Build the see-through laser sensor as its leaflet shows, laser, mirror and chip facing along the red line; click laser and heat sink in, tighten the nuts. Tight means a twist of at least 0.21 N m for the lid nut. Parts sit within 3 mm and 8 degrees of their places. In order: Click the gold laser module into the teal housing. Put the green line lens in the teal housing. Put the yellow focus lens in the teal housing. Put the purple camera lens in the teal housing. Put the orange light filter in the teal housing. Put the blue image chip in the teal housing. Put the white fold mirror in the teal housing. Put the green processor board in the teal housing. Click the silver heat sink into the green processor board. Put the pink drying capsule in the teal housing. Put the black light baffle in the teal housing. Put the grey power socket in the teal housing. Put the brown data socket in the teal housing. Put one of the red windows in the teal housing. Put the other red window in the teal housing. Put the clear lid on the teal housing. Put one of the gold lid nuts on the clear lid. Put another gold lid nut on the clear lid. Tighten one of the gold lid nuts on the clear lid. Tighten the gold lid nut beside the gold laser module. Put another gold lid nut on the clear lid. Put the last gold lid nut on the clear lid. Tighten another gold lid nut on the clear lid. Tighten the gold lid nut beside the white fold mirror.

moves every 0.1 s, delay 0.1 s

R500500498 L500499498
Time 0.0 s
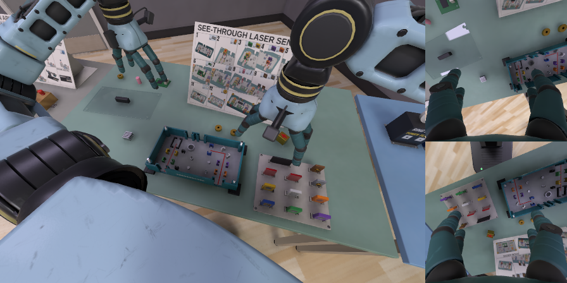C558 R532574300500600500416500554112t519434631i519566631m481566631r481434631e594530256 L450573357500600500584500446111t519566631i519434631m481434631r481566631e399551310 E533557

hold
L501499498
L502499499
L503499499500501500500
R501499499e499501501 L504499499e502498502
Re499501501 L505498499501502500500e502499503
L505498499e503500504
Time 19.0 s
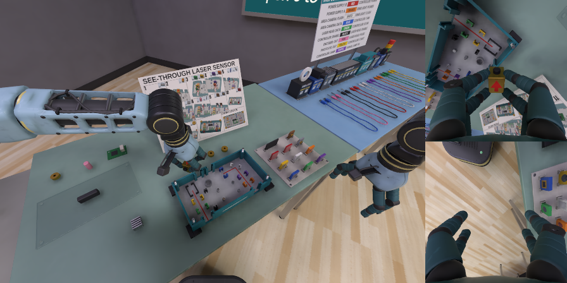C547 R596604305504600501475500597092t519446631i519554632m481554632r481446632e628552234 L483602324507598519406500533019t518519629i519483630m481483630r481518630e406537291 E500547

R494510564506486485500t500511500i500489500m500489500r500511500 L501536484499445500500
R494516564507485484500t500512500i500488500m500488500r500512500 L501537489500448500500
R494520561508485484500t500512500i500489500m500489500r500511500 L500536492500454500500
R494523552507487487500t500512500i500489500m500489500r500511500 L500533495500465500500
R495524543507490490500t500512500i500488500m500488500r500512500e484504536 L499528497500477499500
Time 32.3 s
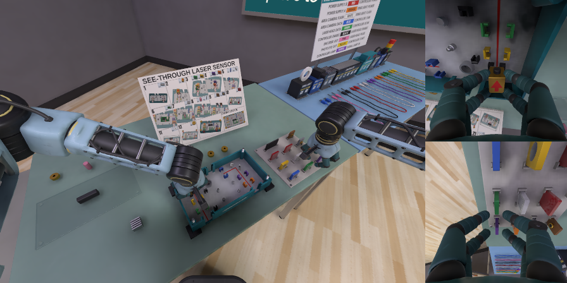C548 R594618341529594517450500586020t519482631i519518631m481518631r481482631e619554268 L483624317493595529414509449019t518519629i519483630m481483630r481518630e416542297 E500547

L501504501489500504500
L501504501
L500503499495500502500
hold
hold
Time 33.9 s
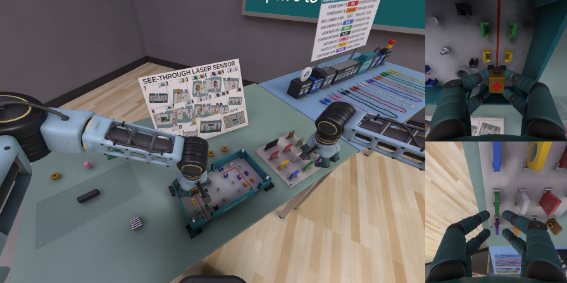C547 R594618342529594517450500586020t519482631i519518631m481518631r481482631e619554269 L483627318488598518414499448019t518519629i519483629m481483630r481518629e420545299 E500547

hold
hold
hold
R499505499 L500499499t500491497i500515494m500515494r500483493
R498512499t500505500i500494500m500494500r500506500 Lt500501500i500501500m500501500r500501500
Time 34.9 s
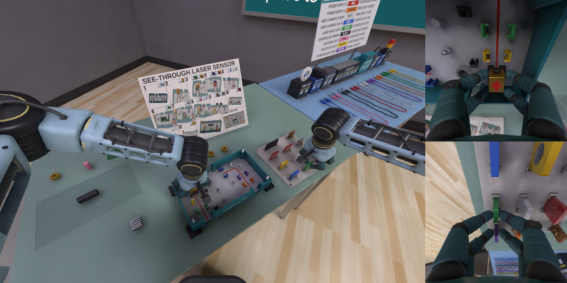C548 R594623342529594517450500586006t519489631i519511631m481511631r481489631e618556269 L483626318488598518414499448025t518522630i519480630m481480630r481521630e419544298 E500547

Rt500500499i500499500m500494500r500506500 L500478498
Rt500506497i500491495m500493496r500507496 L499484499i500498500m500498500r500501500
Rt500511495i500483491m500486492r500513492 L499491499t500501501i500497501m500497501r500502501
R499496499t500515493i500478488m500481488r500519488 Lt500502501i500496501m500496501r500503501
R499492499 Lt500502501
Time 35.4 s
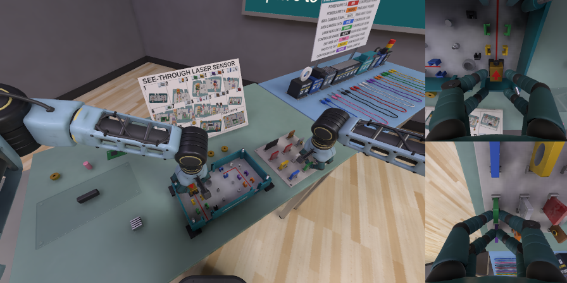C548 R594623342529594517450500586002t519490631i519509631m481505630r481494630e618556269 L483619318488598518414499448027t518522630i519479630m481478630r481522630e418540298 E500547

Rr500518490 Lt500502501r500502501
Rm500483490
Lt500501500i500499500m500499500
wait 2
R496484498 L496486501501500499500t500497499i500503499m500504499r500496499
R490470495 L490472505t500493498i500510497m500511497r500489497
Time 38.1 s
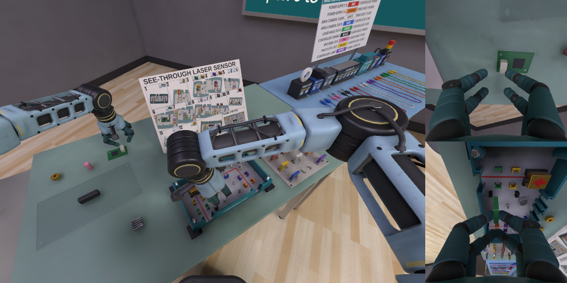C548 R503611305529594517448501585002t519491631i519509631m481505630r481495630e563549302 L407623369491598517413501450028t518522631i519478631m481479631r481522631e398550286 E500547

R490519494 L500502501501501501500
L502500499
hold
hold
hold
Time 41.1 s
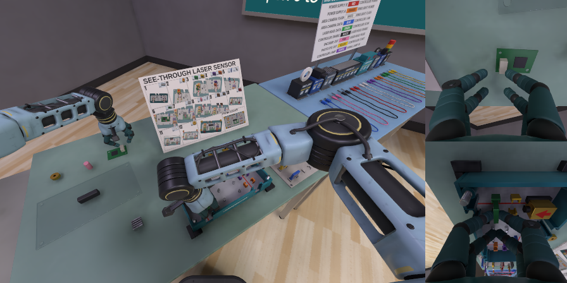C548 R497624303527594519448497585003t519490631i519510631m481506630r481494630e556555302 L406625370490598518413500451028t518522631i519478631m481479631r481522631e398550287 E500547

R501497499t500495500i500505500m500505500r500495500
R501488499
R502477500t500495500i500505500m500507500r500493500
R510471504499500500500m500507500r500493500
R521472510498501499500
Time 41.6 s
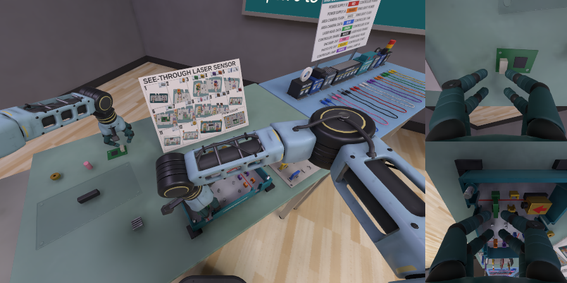C548 R497619303526595519448497585016t519484631i519516632m481513630r481487630e557554303 L406625370490598518413500451028t518522631i519478631m481479631r481522631e399550287 E500547

R536477518m500504500
R548483524e544487496
R557488529499500499500e553488492
R561492530e554489488
R563495531500500498500m500500501r500499501
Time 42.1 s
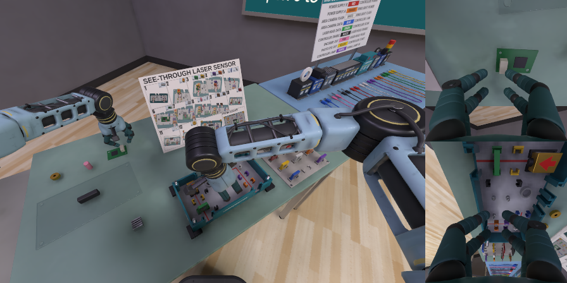C548 R513611312527595517449499586019t519482631i519517632m481518630r481483630e572548302 L406625370490598518413500451028t518522631i519478631m481479631r481522631e398550287 E500547

R563497532
R563499532501501499500
R563500532501501499500
R564501532
R563503532
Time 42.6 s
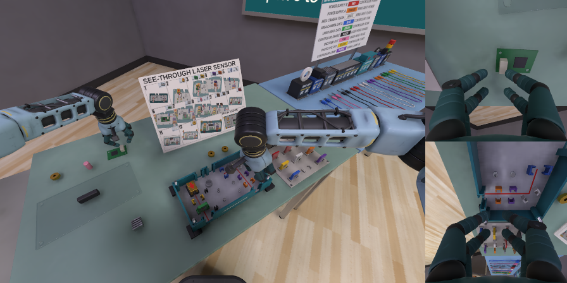C548 R539610325528595517449500586019t519482631i519517632m481518631r481482631e594546294 L406625370490598518413500451028t518522631i519478631m481479631r481522631e398550287 E500547

R563505532e532501476
R561507531501501499500e524501480
R555509528
R547511524
R536514518
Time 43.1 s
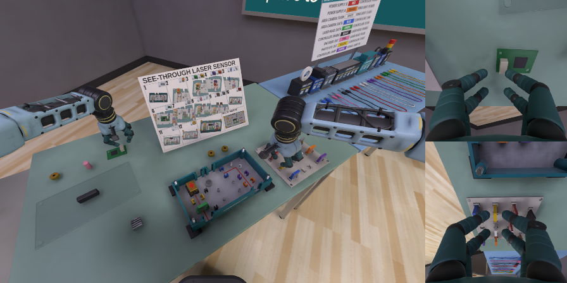C548 R563613339529594517450500586019t519482631i519517632m481518631r481482631e607547284 L406624370490598518413500451028t518522631i519478631m481479631r481522631e398550287 E500547

R526516512
R515512507
R507507503
hold
hold
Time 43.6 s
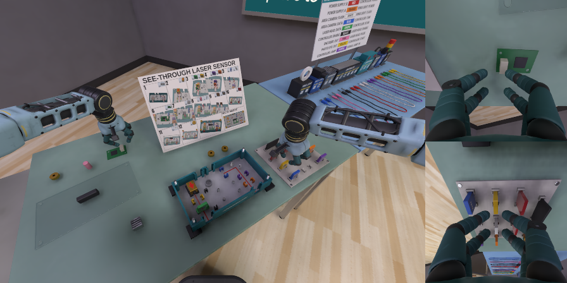C548 R571617343529594517450500587019t519482631i519517632m481518631r481482631e610549281 L406624370490598518413500451028t518522631i519478631m481479631r481522631e398550287 E500547

hold
hold
hold
R499499499
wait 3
R500506498
R500512498500500499500t500505501i500494500m500494500r500506500
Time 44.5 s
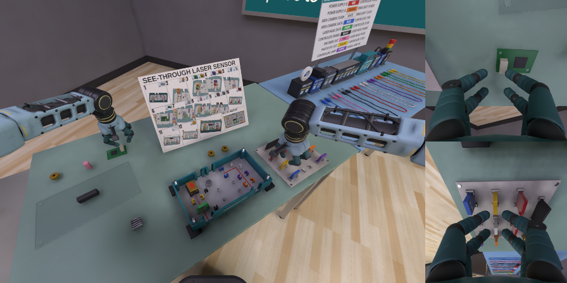C548 R571618343529594517450499587019t519482631i519517632m481518631r481482631e610549282 L406624370490598518413500451028t518522631i519478631m481479631r481522631e398550287 E500547

R500516498t500505501
R500513499500499499500t500505500i500494500m500494500r500506500
R501509499t500507500i500494500m500494500r500506500
Rt500507500i500494500m500494500r500506500
Rt500501500i500498500m500494500r500506500
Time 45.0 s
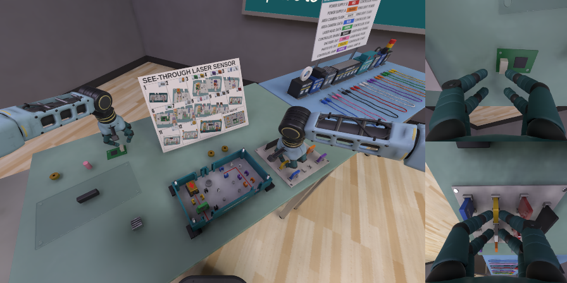C548 R571623343530594517449500586005t519490632i519511632m481510631r481490631e609551282 L406624370490598518413500451028t518522631i519478631m481479631r481522631e398550287 E500547

Rt500502499i500497499m500497500
Rt500508496i500488495m500492496r500507496
R500500499t500514494i500481491m500485492r500514492
R500496499t500517492i500476487m500480488r500519488
R500493499m500482489
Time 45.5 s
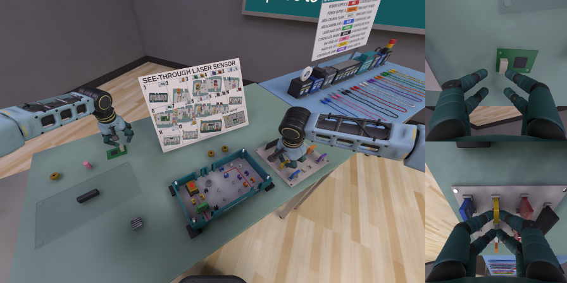C548 R571623343530594517449500586002t519491631i519510632m481505631r481494630e609551282 L406624370490598518413500451028t518522631i519478631m481479631r481522631e398550287 E500547

R500492499t500515493r500518490
hold
hold
hold
hold
R495488497
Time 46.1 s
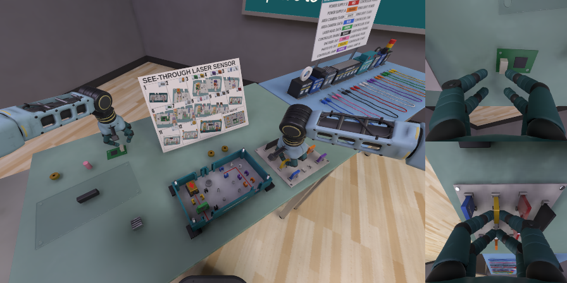C548 R571621343530594518449500586002t519492631i519510632m481505630r481495630e609550282 L406624370490598518413500451028t518522631i519478631m481479631r481522631e398550287 E500547

R488477494
R473470488500500501500e491487508
R461470483e485485513
R449475478
R444480476
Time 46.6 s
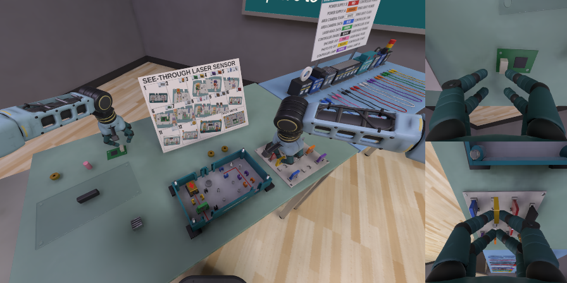C548 R562612339529594518449500586002t519492631i519510632m481505630r481495630e607547284 L406624370490598518413500451028t518522631i519478631m481479631r481522631e398550287 E500547

R440485474
R439488473
R438492473
R438494473
R438497472e450499523
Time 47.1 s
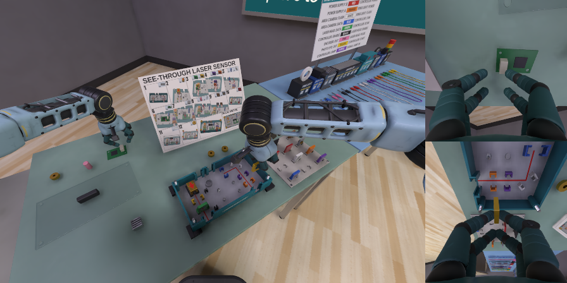C548 R540607330530594518449500586002t519492631i519510632m481505630r481495630e595545293 L406624370490598518413500451028t518522631i519478631m481479631r481522631e398550287 E500547

R438499472e448499520
R438501472e446500517
R439504473
R440507474
R443511475
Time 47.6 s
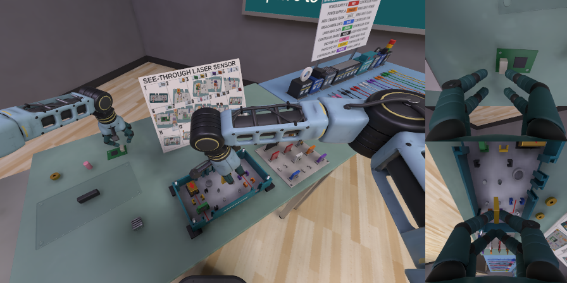C548 R515607319530594517449500586002t519492631i519510632m481505630r481495630e574545301 L406624370490598518413500451028t518522631i519478631m481479631r481522631e398550287 E500547

R450516477
R459520481
R472523487501500502500
R483523492502500502500
R492517495
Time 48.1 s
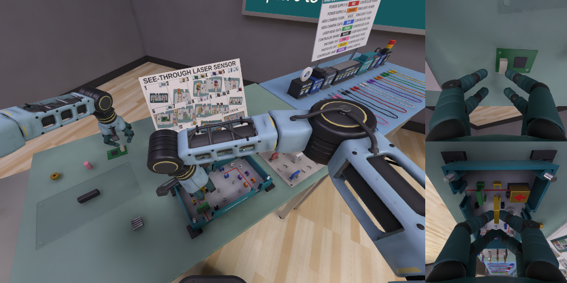C548 R494614311530594518450500586002t519492631i519510632m481505630r481495630e554550302 L406624370490598518413500451028t518522631i519478631m481479631r481522631e399550287 E500547

hold
hold
R501500499
hold
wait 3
R502499499
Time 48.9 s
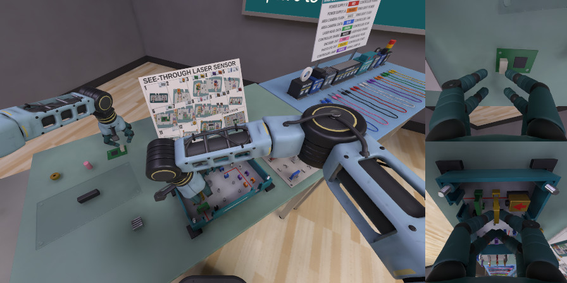C548 R492618310529594519449498586002t519492631i519510632m481505630r481495630e552552302 L406624370490598518413500451028t518522631i519478631m481479631r481522631e398550287 E500547

hold
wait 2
R502502500501500501500
R502505500
R502507499
R501508499e499500500
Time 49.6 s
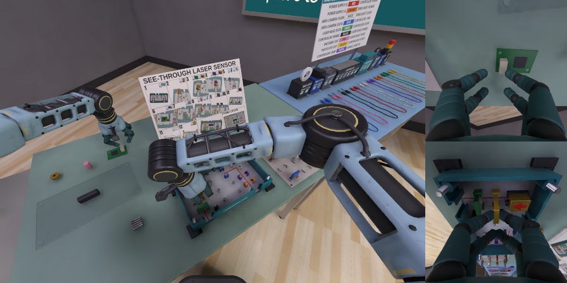C548 R493619310528594519450497586002t519492631i519510632m481505630r481495630e553552302 L406624370490598518413500451028t518522631i519478631m481479631r481522631e398550287 E500547

R501506499
hold
hold
R501500499
Rt500514494i500476486
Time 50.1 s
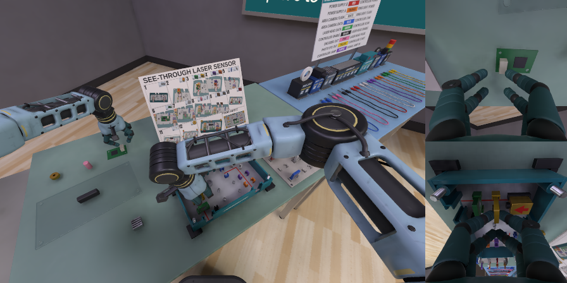C548 R493620310528594519449497586002t519492631i519510632m481505630r481495630e552552302 L406624370490598518413500451028t518522631i519478631m481479631r481522631e398550287 E500547

hold
R501502499
R501506499
R501508499
R501507499
